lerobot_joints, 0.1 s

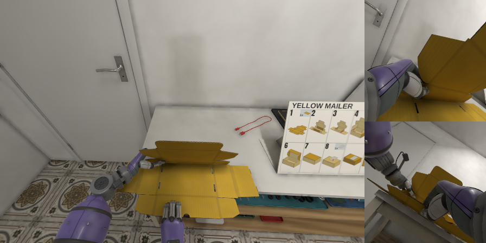R joints 23 16 -78 92 -104 -74 108, 328 61 783, 88 12 -47, 46 7 88, 0, tips 15 39 123, 20 51 123, 4 51 122, -12 50 120. L joints 20 12 4 94 94 -44 -23, 487 109 818, 22 -90 -37, -95 -11 -30, 0, tips 13 -40 124, 21 -51 125, 3 -53 126, -13 -53 122. Torso joints 425. Base. Camera 172 6 1313, 74 6 -66, 8 -100 0
{"right_j1.pos": 23.5, "right_j2.pos": 16.0, "right_j3.pos": -77.9, "right_j4.pos": 92.2, "right_j5.pos": -103.8, "right_j6.pos": -73.5, "right_j7.pos": 107.5, "right_grip.pos": 0, "right_thumb_x.pos": 14.6, "right_thumb_y.pos": 38.8, "right_thumb_z.pos": 123.2, "right_index_x.pos": 20.0, "right_index_y.pos": 50.9, "right_index_z.pos": 122.9, "right_middle_x.pos": 3.9, "right_middle_y.pos": 51.4, "right_middle_z.pos": 122.3, "right_ring_x.pos": -12.0, "right_ring_y.pos": 50.0, "right_ring_z.pos": 119.5, "left_j1.pos": 20.3, "left_j2.pos": 12.0, "left_j3.pos": 3.7, "left_j4.pos": 94.1, "left_j5.pos": 94.4, "left_j6.pos": -44.0, "left_j7.pos": -23.4, "left_grip.pos": 0, "left_thumb_x.pos": 13.1, "left_thumb_y.pos": -40.0, "left_thumb_z.pos": 123.7, "left_index_x.pos": 21.1, "left_index_y.pos": -51.2, "left_index_z.pos": 124.7, "left_middle_x.pos": 3.3, "left_middle_y.pos": -52.6, "left_middle_z.pos": 126.4, "left_ring_x.pos": -12.6, "left_ring_y.pos": -53.2, "left_ring_z.pos": 121.7, "t1.pos": 424.6, "forward.pos": 0.0, "left.pos": 0.0, "turn_left.pos": 0.0}

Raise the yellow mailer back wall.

{"right_j1.pos": 23.8, "right_j2.pos": 15.7, "right_j3.pos": -77.7, "right_j4.pos": 92.0, "right_j5.pos": -103.6, "right_j6.pos": -73.3, "right_j7.pos": 107.8, "right_grip.pos": 0, "right_thumb_x.pos": 18.7, "right_thumb_y.pos": 73.8, "right_thumb_z.pos": 104.2, "right_index_x.pos": 19.6, "right_index_y.pos": 31.8, "right_index_z.pos": 112.6, "right_middle_x.pos": 4.4, "right_middle_y.pos": 46.2, "right_middle_z.pos": 120.0, "right_ring_x.pos": -11.4, "right_ring_y.pos": 47.4, "right_ring_z.pos": 118.6, "left_j1.pos": 19.7, "left_j2.pos": 13.1, "left_j3.pos": 2.6, "left_j4.pos": 92.2, "left_j5.pos": 100.9, "left_j6.pos": -45.1, "left_j7.pos": -34.2, "left_grip.pos": 0, "left_thumb_x.pos": 10.3, "left_thumb_y.pos": -67.0, "left_thumb_z.pos": 110.6, "left_index_x.pos": 19.1, "left_index_y.pos": -35.2, "left_index_z.pos": 116.7, "left_middle_x.pos": 5.2, "left_middle_y.pos": -41.0, "left_middle_z.pos": 119.5, "left_ring_x.pos": -10.2, "left_ring_y.pos": -38.0, "left_ring_z.pos": 112.2, "t1.pos": 425.1, "forward.pos": -0.1, "left.pos": -0.1, "turn_left.pos": 0.0}
